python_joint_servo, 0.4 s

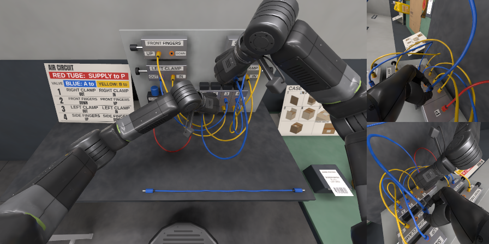R joints 81 35 -55 111 61 -101 -47, 502 -168 352, 65 -49 -58, 11 82 -56, 1, tips 12 35 124, 16 58 126, 7 45 63, -10 43 56, -22 41 51. L joints 59 9 -61 94 35 -70 -34, 528 -84 185, 66 13 -74, -4 99 14, 1, tips 11 -35 124, 17 -58 126, 7 -45 63, -10 -43 55, -22 -42 50. Torso joints 379. Base. Head 0 48. Camera 72 -2 619, 67 0 -75, 0 -100 0
right.servo_j([1.416, 0.609, -0.953, 1.939, 1.059, -1.768, -0.822])
right.gripper.move(0.001)
right.move_thumb(0.012, 0.035, 0.124)
right.move_index(0.016, 0.058, 0.126)
right.move_middle(0.007, 0.045, 0.063)
right.move_ring(-0.010, 0.043, 0.056)
right.move_little(-0.022, 0.041, 0.051)
left.servo_j([1.024, 0.155, -1.065, 1.645, 0.615, -1.222, -0.601])
left.gripper.move(0.001)
left.move_thumb(0.011, -0.035, 0.124)
left.move_index(0.017, -0.058, 0.126)
left.move_middle(0.007, -0.045, 0.063)
left.move_ring(-0.010, -0.043, 0.055)
left.move_little(-0.022, -0.042, 0.050)
torso.move(0.379)
base.move(0.000, 0.000, 0.000)
head.move(0.000, 0.838)

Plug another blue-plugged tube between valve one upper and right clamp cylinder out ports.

right.servo_j([1.421, 0.585, -1.000, 1.805, 1.062, -1.724, -1.019])
right.gripper.move(0.000)
right.move_thumb(0.018, 0.059, 0.115)
right.move_index(0.020, 0.035, 0.115)
right.move_ring(-0.010, 0.042, 0.056)
left.servo_j([1.039, 0.074, -1.083, 1.335, 0.690, -1.012, -0.789])
left.gripper.move(0.000)
left.move_thumb(0.019, -0.062, 0.113)
left.move_index(0.021, -0.031, 0.113)
left.move_middle(0.006, -0.045, 0.063)
left.move_ring(-0.011, -0.042, 0.056)
